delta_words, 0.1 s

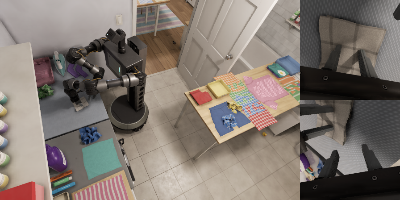R -416 1341 891, -31 81 -50, 43 59 68, 51. L -518 1381 857, 15 99 8, 54 -1 -84, 38. Base. Camera 2238, 8 83 56, 100 -9 0

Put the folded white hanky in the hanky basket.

R right 0 L down 1 tipaway 0 open 1 B499500500
